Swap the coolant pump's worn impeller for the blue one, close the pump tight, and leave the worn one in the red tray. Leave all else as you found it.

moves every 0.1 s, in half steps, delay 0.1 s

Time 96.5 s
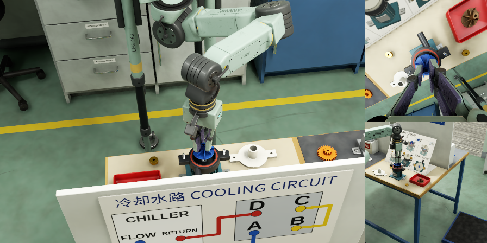C547 R501741455500600501408500539013e552700527

R500516500
R500518500
R500514500
R500510500
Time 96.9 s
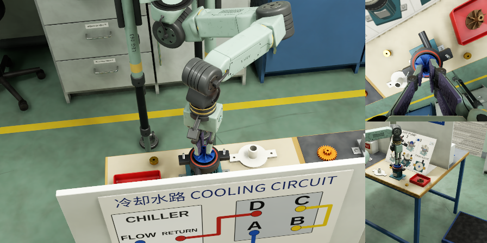C547 R501745455500600501407500536013e553701527

hold
hold
hold
R500506500
R500514500
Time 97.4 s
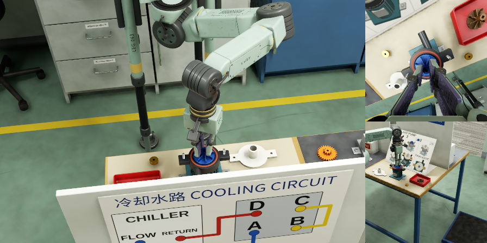C547 R501746455500600501407500536013e553701527

R500520500
R500520500
R500516500
R500510500
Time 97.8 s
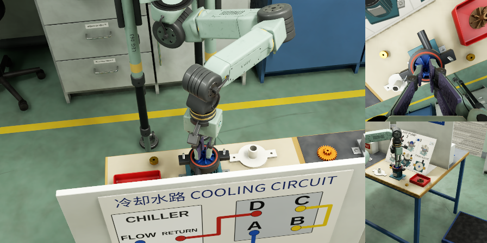C547 R501750455500600501407500536013e554703527

hold
R500506500500498500500
hold
R500506500500500500500
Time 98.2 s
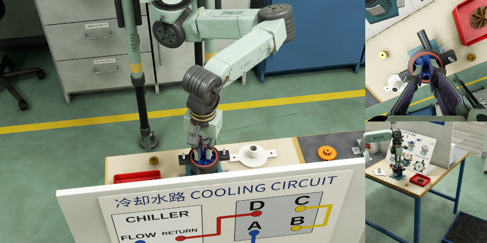C547 R501750455500600500406500535013e554703527

R500506500500500500531
hold
hold
hold
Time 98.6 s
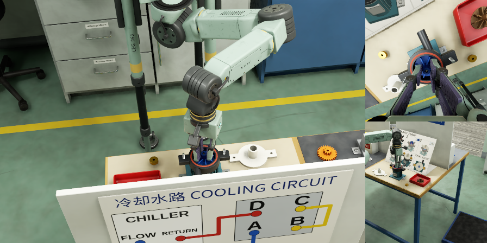C547 R501751455500600500406500535021e554704527

hold
hold
R498504499
R500496500
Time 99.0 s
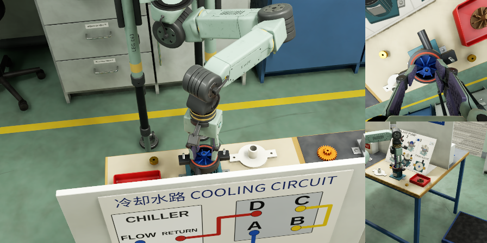C547 R501750455500600500406500535043e554703527

R500482500
R505466503500496500500
R511458505500492500500
R529464514500486500500
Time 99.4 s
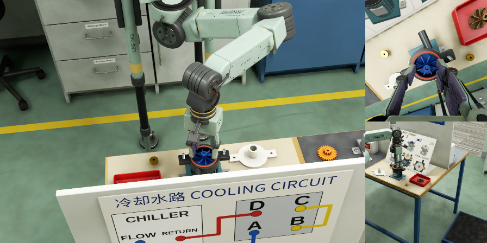C547 R502747455500600500406500534045e554702527

R549478522500482500500
R573490533500478500500
R585498539500476500500e535508566
R584506539502476501500e534516563
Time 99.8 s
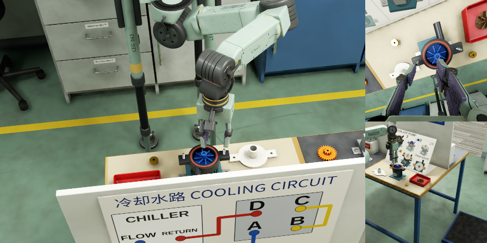C547 R511741460500600500402500522044e557699536

R576516535502476501500
R564534529500478500500
R553550524501478498500
R542558518501480498500
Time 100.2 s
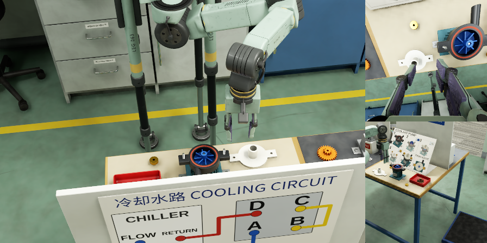C547 R527745467499600500400499505044e563703548

R537556516500482500500
R528540511500486500500
R519526507
R507514504
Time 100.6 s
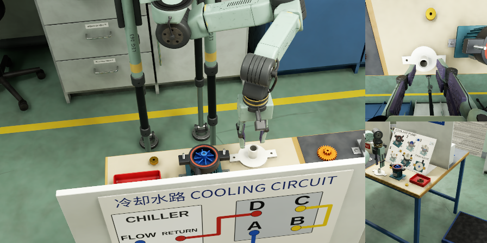C547 R535756471500600500400500492045e566707554

R502506501500498500500
hold
R500500500500500500500
R500502500
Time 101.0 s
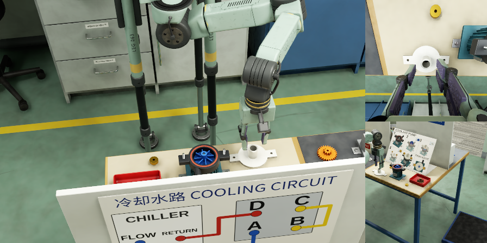C547 R536758471500600500400500490045e567708555

R500518500
R499534497
R501542498
R500540500
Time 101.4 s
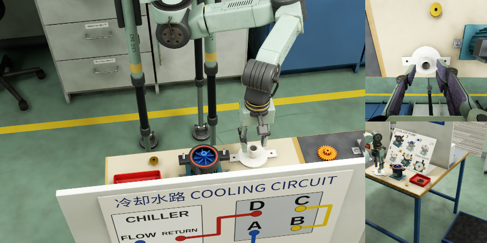C547 R536761471500600500400500491044e567710555

R500532500
R500520500500498500500
R500510500
hold
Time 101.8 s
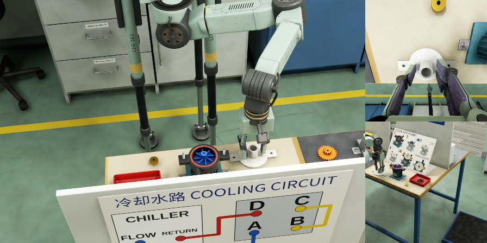C547 R536768471500600500400500490045e568713555

hold
hold
R500500500500500500472
hold
hold
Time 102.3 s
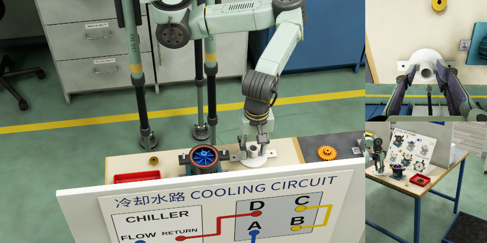C547 R536768471500600500400500490043e568713555

hold
hold
hold
hold
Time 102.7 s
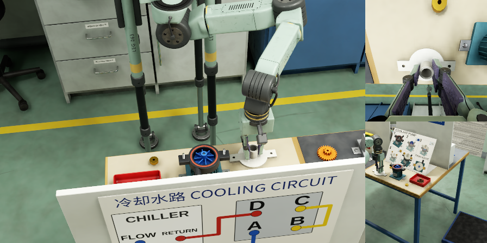C547 R536768471500600500400500490026e568713555

hold
hold
hold
R500490500
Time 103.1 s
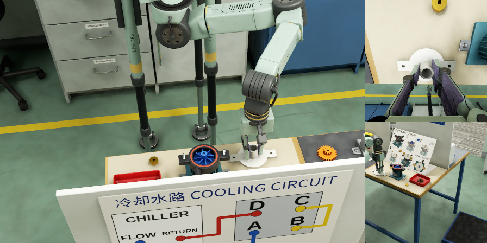C547 R536768471500600500400500490026e568713555

R500476500
R500450500
R499426502
R497406501
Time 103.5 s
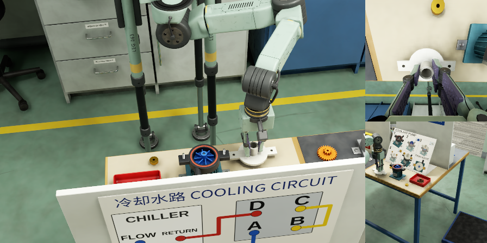C547 R536763471500600500401500490026e568711555

R496400500
R489408495
R483430489
R463450480
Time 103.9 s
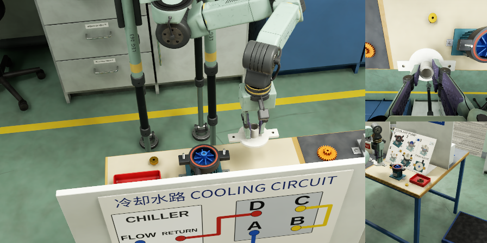C547 R535744471500600500400500490026e564701554

R439468470
R418478462
R407484457
R407486457
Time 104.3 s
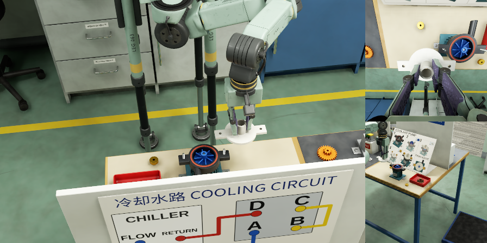C547 R523736465500600501400500490026e559696545

R410488461
R425500470
R446516478
R471524486
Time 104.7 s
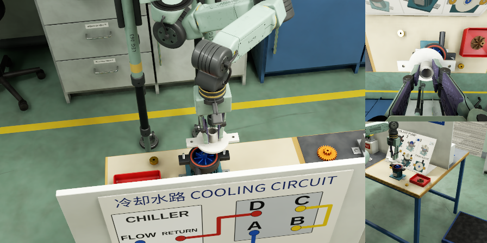C547 R505734457500600501400500490026e551692532

R486526493
R496518500
R499508502
hold
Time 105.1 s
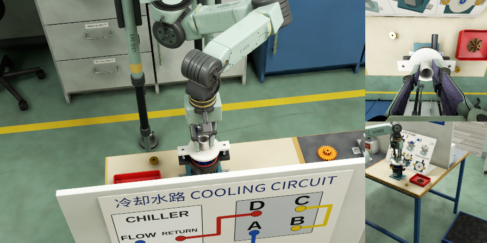C547 R501739455500600500400500490026e550693529

R500500500500502500500
hold
hold
R500504500
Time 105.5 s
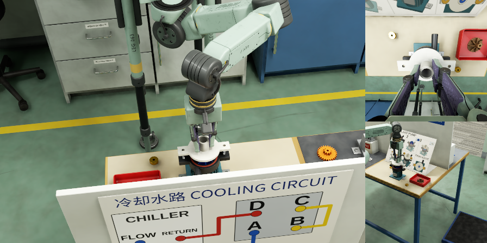C547 R501739455500600500400500491026e550694529

R502510501
R502514501
R501512503
R499512502
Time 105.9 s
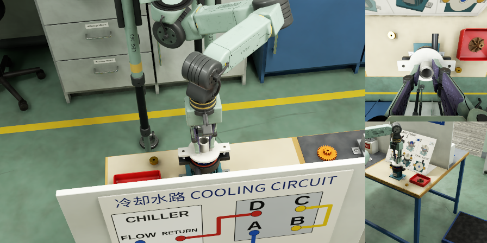C547 R501741455500600500400500491026e551694529

R499512502
hold
hold
hold
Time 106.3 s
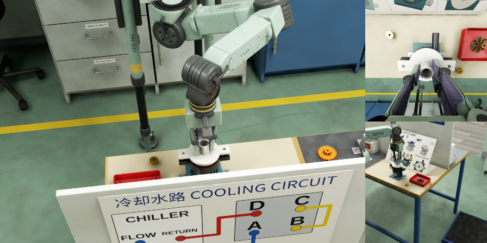C547 R501743456500600500400500491026e551695529

R500510500
R500520500
R500522500
R500514500
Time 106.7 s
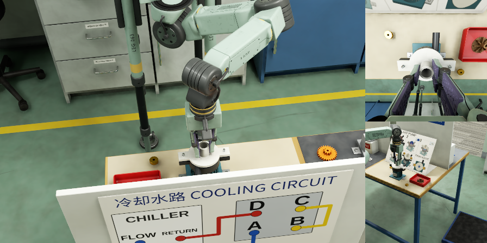C547 R501746456500600500400500491026e552696529

R500510500
hold
hold
R500510500500500500515
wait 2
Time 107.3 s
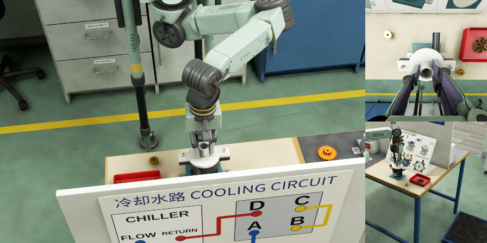C547 R501746456500600500400500491026e552696529

hold
hold
hold
R500494500
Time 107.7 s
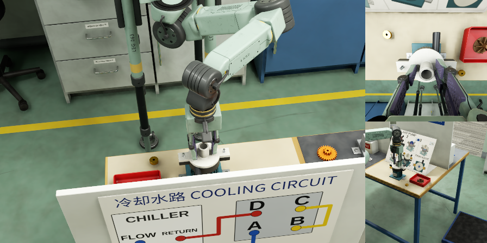C547 R501747456500600500400500491041e552697529

R502484501
R502474501
R501470498
R504464495
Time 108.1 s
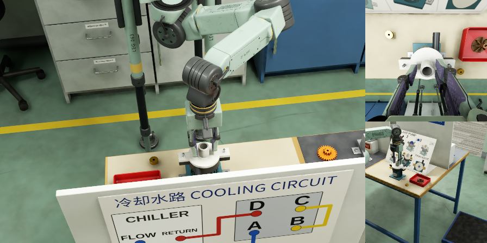C547 R501743456500600500400500491041e552696530

R512462495
R528470489
R548492479
R569510469
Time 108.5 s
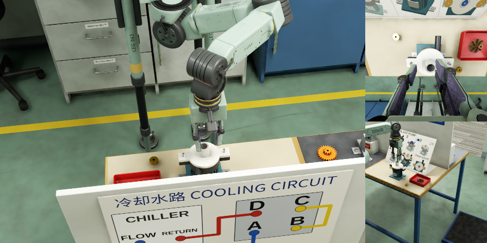C547 R505737454500600500400500491041e551693530

R583522463500502500500
R581530462
R570534465
R557548470
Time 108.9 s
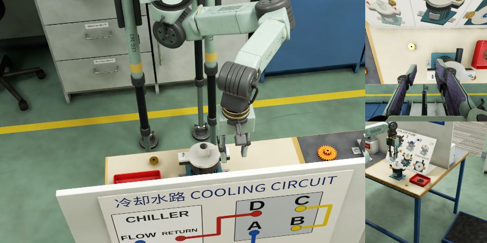C547 R521742446499600501400499492041e553698529

R548570474
R536580480498502499500
R533578483
R523558489
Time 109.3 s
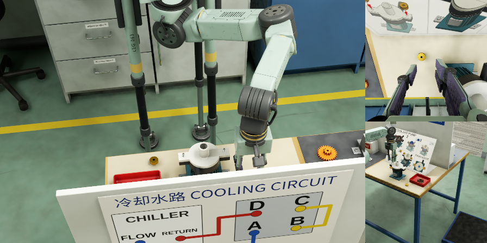C547 R531756441499600500400499493041e555705528

R514542494
R506522496
R503508499
hold
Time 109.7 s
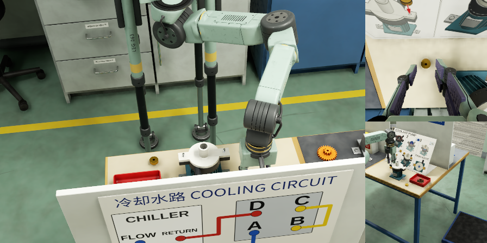C547 R534763440500600500400500493041e557710527

R500500500
hold
R500508500
R500520500
R501530503
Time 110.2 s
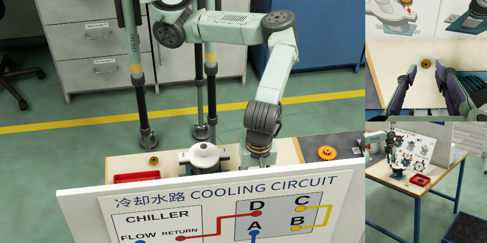C547 R534764440500600500400500493041e557710527

R501534503
R501528503
R499520502
R498512499
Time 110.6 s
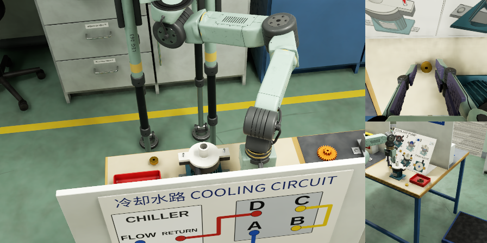C547 R534770441500600500400500493041e558713528

hold
hold
hold
R500500500500500500474
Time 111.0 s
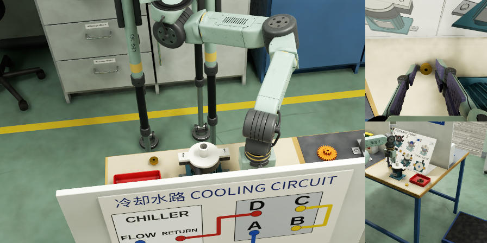C547 R534772440500600500400500493041e558714528

hold
hold
hold
hold
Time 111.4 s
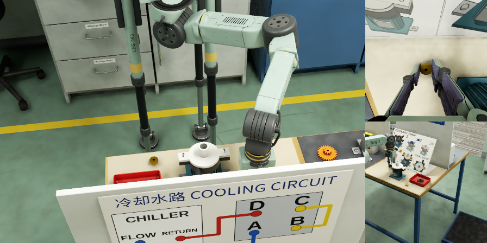C547 R534772440500600500400500493025e558714528

hold
hold
hold
hold
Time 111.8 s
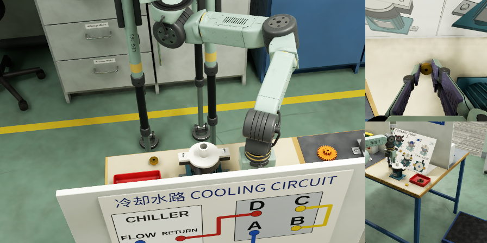C547 R534772440500600500400500493024e558714528

hold
R500488500500492500500
R498468499500478500500
R494444504500450500500
